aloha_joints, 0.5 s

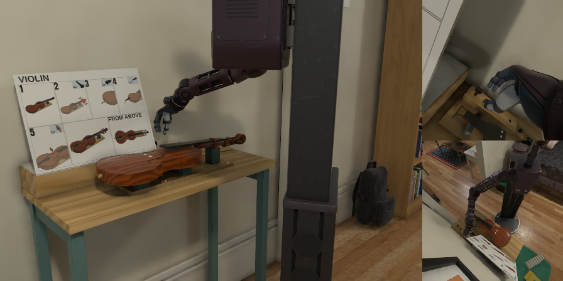R joints 11 60 -29 78 34 -34 55, 487 -455 916, 15 10 -98, 86 -51 8, 26, tips 13 20 104, 20 59 105, 5 59 105, -9 34 56, -18 33 50. Torso joints 831. Base. Camera -152 895 1248, 30 -92 -24, -95 -31 -1
[0.199, 1.039, -0.500, 1.360, 0.589, -0.593, 0.966, 0.33, 0.013, 0.020, 0.104, 0.020, 0.059, 0.105, 0.005, 0.059, 0.105, -0.009, 0.034, 0.056, -0.018, 0.033, 0.050, 0.831, 0.000, 0.000, 0.000]

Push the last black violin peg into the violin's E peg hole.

[0.221, 0.948, -0.465, 1.250, 0.564, -0.535, 1.013, 0.33, 0.013, 0.019, 0.104, 0.020, 0.059, 0.105, 0.005, 0.059, 0.105, -0.009, 0.034, 0.056, -0.018, 0.033, 0.050, 0.831, 0.000, 0.000, 0.000]
